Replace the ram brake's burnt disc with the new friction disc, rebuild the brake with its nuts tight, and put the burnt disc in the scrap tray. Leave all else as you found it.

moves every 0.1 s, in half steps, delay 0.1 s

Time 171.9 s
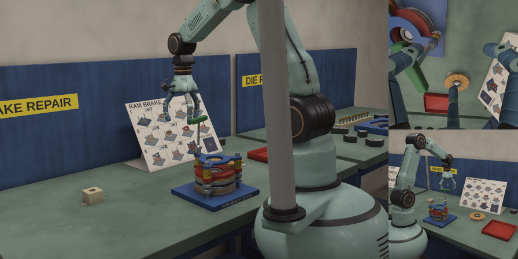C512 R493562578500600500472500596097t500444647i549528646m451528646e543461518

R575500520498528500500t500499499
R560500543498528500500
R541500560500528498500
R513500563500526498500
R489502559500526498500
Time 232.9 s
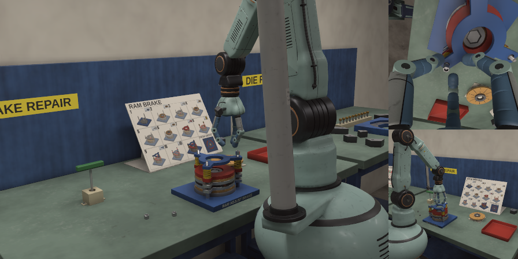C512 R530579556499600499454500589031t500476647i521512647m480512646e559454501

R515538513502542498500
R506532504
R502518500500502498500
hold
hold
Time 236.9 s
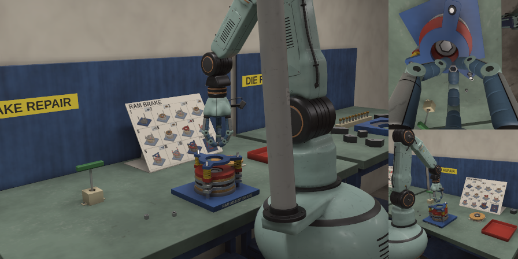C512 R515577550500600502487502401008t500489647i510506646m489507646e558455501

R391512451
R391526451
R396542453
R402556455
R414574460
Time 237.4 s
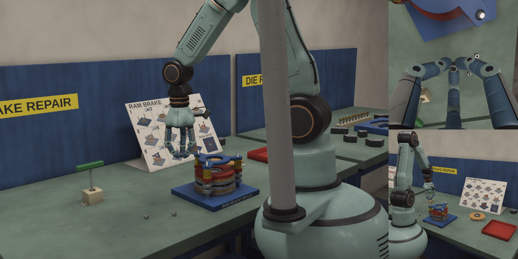C512 R486584537501600502487502401008t500489647i510506646m489507646e543459506

R426590468
R445600477
R463608484
R482594493
R492576496
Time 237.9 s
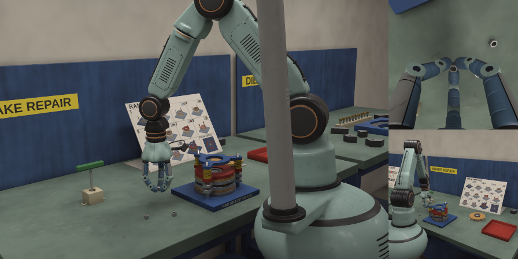C512 R471610531501600501487501401008t500489647i510506646m489507646e518472513

R498554498
R500536500
R500518500t501510495i491495495m510491494
Rt501508496i493496496m508492495
Rt501508496
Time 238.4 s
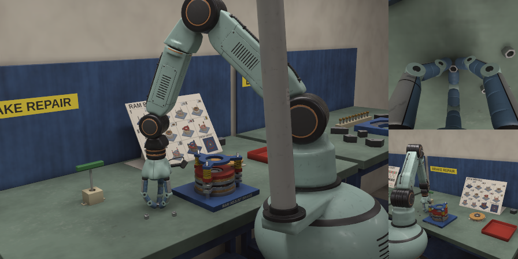C512 R470620530500600501486501401008t500489646i510506646m489507646e509480516

hold
Rt500506497i495496497m507495496
Rt500502499i498499499m502498499
Rt500499500i501501500m499501500
Rt500497500i503502500m497501500
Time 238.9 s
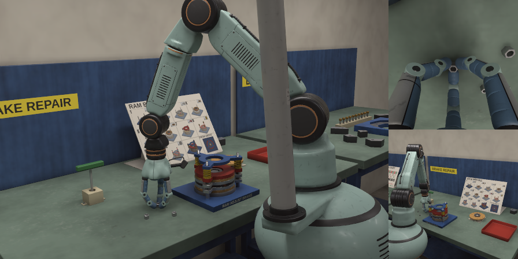C512 R470620530499600501487501401010t500488647i510507646m488507646e509480516

Rt500495500i504502500m496502500
Rt500481500i515508500m485508500
Rt500470499i524513501m474515500
Rt500459498i531517501m461522498
Rt500455496i536521499m452527493
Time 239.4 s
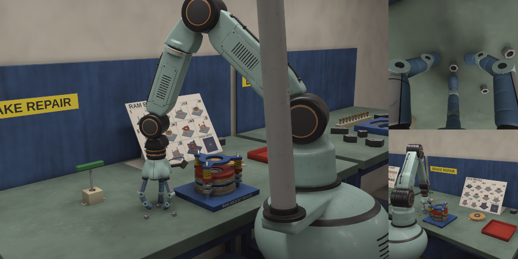C512 R470620530499600501487501401053t500464646i528516647m471517646e509480516

Rt500471499i537521496m453526489
Rt500487501i529516495m482511497
Rt500499502i511506498m504498503
Ri497498502m513493507
Ri492496503m510494505
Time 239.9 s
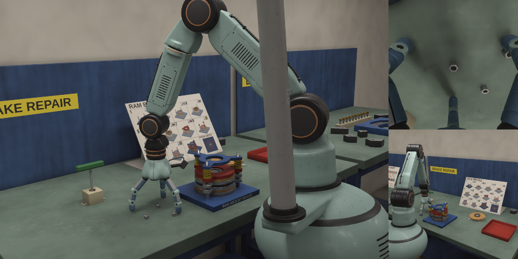C512 R470620530500600501487501401137t500429646i569539644m432539643e509480516

hold
Ri496498501
R500496500i498499500
R500482500i498499500
R502462500
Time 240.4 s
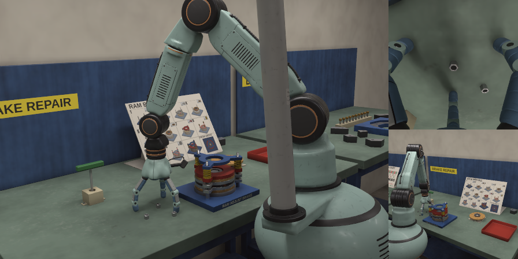C512 R470620530500600501487501401125t500430646i561535647m439535647e509480516

R502434500500502500500
R504412502
R508396504500504498500
R512388507500504498500
R519384511500504500500
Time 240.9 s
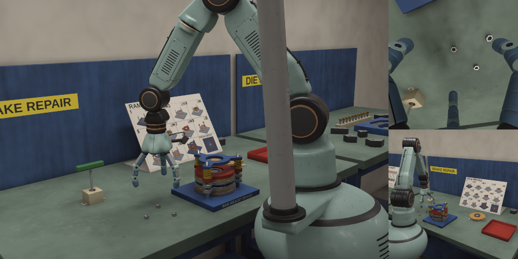C512 R472597531500600501484501401124t500430646i560535647m439535647e522469511

R525388515500506500500
R531388518498506498500
R537392522498504498500
R545396526500504498500
R554402531500506498500
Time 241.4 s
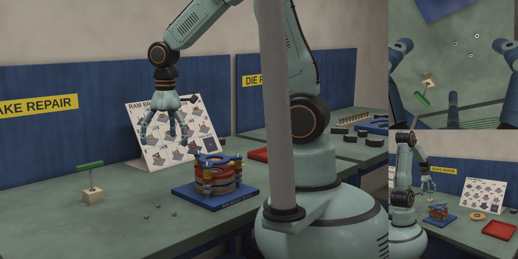C512 R480567536499600501480501402124t500430646i560535647m439535647e545458503

R564410539500506498500
R574424544500506498500
R585452550500508498500
R593486553500508498500
R583534550500508498500
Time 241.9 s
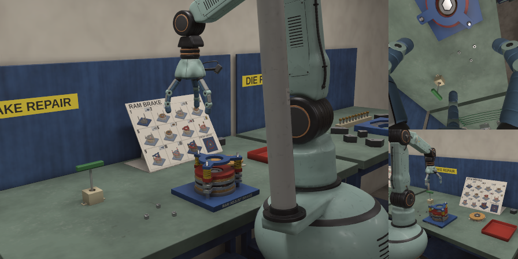C512 R500547547499600501474500404124t500430646i560535647m439535647e563454495

R566574541500506498500
R548600530500506498500
R533612522502506498500
R519614513502506498500
R510612507
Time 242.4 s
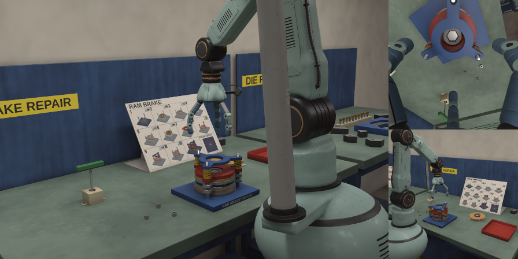C512 R515570555500600500468500405124t500430646i560535647m439535647e559454499

R504596504502502500500
R502574502502502500500
R502552500
R502534498
R500516498
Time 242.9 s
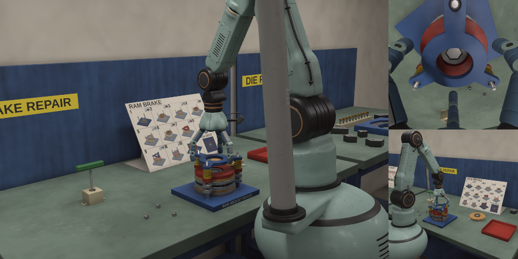C512 R516591556500600500466500406124t500430646i560535647m439535647e548459513

hold
hold
Rt500506500i495497500m505497500
Rt500512500i490494500m510494500
Ri490494500m510494500
Rt500508500i490494500m510494500
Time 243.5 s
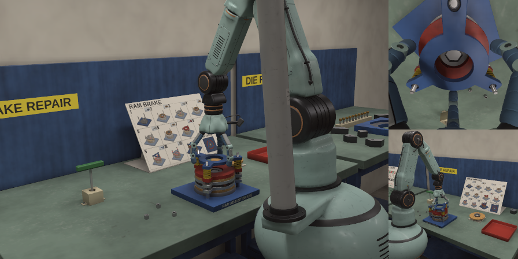C512 R515592556500600501466501406113t500436646i556532647m444532647e547459514

Rt500504500i499500500m504498500
Rt500504500m500501500
Rt500507501i482490499m518490499
Rt500521499i462478492m536479492
Rt500534495i450471483m549471483
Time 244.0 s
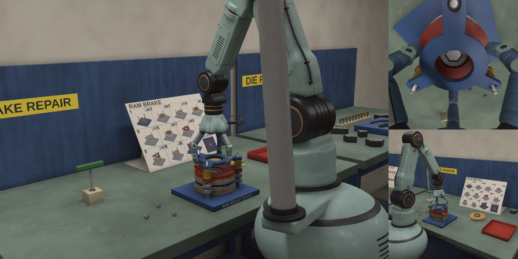C512 R516592556500600501466501406100t500443646i551529647m450529647e547459514

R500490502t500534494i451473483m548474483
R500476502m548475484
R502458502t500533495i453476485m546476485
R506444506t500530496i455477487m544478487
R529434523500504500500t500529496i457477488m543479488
